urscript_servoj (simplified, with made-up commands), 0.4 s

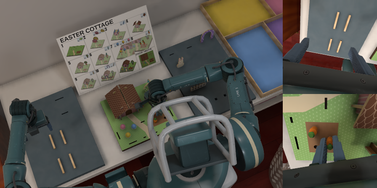R joints 82 27 -99 103 -101 79 -27, 414 -68 42, 1 1 -100, 97 26 1, 14. L joints 127 68 -125 93 -77 89 21, 451 419 216, 0 0 -100, 1 -100 0, 90. Torso joints 379. Base. Camera -272 242 1614, 45 -16 -88, -41 -91 -4
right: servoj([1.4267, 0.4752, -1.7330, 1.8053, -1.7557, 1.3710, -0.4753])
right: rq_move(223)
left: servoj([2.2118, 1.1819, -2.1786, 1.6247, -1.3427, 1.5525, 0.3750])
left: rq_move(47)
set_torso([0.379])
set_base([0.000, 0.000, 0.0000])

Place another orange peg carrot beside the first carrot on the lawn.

right: servoj([1.4183, 0.4731, -1.7382, 1.7980, -1.7642, 1.3633, -0.4776])
right: rq_move(255)
